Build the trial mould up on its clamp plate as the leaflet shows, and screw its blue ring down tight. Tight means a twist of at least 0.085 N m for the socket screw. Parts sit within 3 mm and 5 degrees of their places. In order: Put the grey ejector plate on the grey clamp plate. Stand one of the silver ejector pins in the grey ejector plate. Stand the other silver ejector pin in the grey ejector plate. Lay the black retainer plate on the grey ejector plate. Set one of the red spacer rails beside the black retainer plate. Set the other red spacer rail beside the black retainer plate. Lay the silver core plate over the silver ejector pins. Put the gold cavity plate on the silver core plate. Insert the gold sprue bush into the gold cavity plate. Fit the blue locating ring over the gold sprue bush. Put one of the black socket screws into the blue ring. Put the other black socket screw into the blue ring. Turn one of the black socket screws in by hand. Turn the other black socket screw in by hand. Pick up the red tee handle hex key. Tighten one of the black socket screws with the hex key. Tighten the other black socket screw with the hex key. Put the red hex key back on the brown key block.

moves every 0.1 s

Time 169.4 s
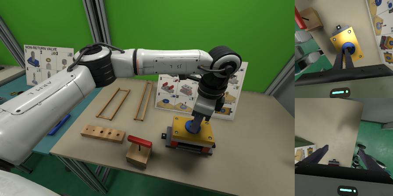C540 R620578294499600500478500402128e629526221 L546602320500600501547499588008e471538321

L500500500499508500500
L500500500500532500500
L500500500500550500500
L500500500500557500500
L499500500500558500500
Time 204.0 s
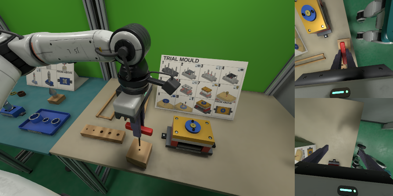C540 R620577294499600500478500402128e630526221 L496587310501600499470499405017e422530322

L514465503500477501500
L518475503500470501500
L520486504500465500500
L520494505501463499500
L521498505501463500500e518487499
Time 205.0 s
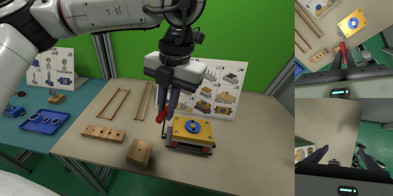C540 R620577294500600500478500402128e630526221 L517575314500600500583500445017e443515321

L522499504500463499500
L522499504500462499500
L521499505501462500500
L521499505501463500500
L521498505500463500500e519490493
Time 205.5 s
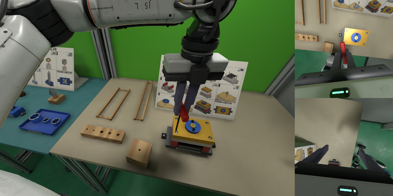C540 R620578294500600500478500402128e629526221 L528574316500600501599500512017e454511319

L521498505500462500500
L521498505500462500500
L521498506501463499500
L520499505501464499500
L519501505500467500500
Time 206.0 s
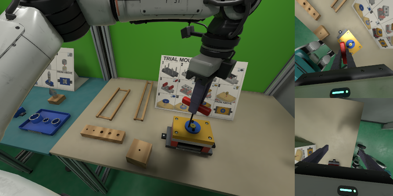C540 R620578294500600500478500402128e630526221 L540573318500600501567500574017e465508314

L516503504500473500500
L512505503500479500500
L508506502501485499500
L505507502501491499500
L503507501500495500500
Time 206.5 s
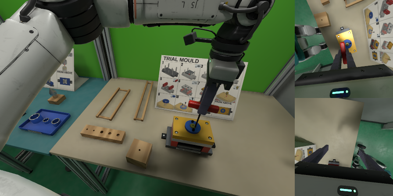C540 R620578294500600500478500402128e630526221 L546576320500600501536499593017e471508312

L501506500
hold
hold
hold
L499503500
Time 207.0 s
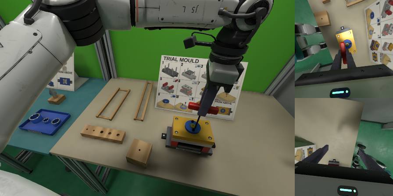C540 R620578294499600500478500402128e630526221 L546578320500600501535499594017e472509313

L498506500
L498507500
L500506500
hold
hold
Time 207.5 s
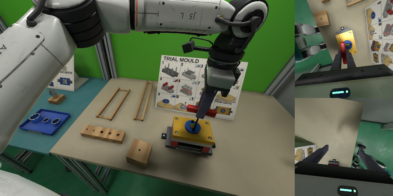C540 R620578294499600500478500402128e630526221 L546581320499600501535499594017e472510313

hold
L500500499500510499500
L500501499500522499500
L500501499499531500500
L501501499499537500500
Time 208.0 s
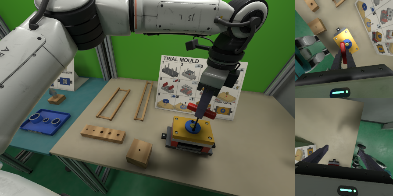C540 R620578294499600500478500402128e630526221 L545581320500600501566499575017e471511314

L500502499499545500500
L500502499499552500500
L500502499499555500500
L500502499499555500500
L499502499499555500500
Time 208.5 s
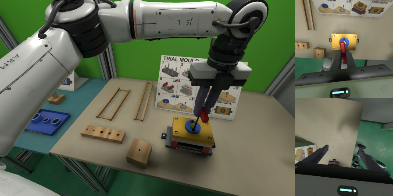C540 R620578294499600500478500402128e630526221 L546581321501600501599499487017e471516316

L499502498499555500500
L499502498499555501500
L499502498499556501500
L499502499499556501500
L499502499499555501500
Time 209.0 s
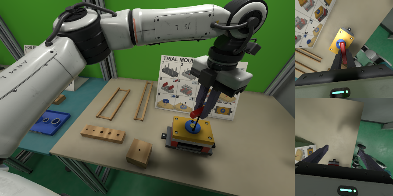C540 R620578294499600500478500402128e629526221 L546581321502600500538500408017e471520318

L499502499499555501500
L499502499499555501500
L498502499500555501500
L498502499500555501500
L498502499500555502500
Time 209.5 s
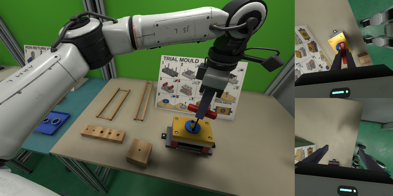C540 R620578294499600500478500402128e630526221 L547581320501600500440501420017e471524319

L499502499500555502500e502502500
L499502500499556501500
L499502500499556501500
L499502500500555501500
L499502500500555501500
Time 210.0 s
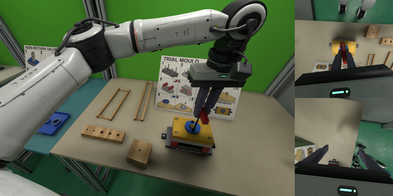C540 R620578294500600500478500402128e630526221 L547581320500600500401500512017e472526319

L499502500500555501500
L499502500500555500500
L499502500500555500500
L500502500500553501500
L500502500500542501500
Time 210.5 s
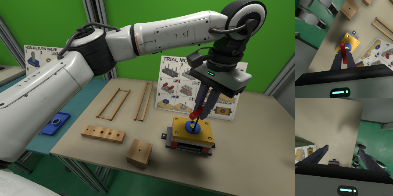C540 R620578294500600500478500402128e630526221 L546581319499600501457499590017e472529320

L500502500499528500500
L500502500499514500500
hold
hold
L500500499500497500500
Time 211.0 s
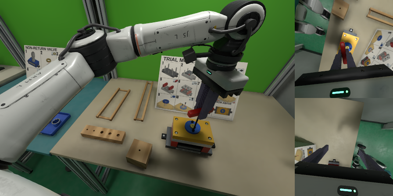C540 R620578294499600500478500402128e630526221 L546581320499600501474499596017e472529320

L500498499500495500500
L500494500499496500500
L500492500499496500500
L500495499500487500500
L500499500500475501500
